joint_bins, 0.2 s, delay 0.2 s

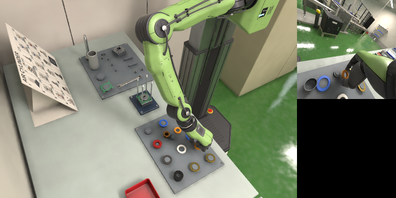R joints -57 96 101 12 64, 344 -407 34, 1 0 -100, 78 62 1, 16, tips 15 26 124, 15 69 125, 6 44 71, -10 41 62. Torso joints 788. Base. Camera 637 -837 881, -54 34 -77, 49 87 3

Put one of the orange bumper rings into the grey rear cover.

128 128 127 129 128 35 128 128 128 128 128 128 128 128 128 128 128 128 144 128 128 128
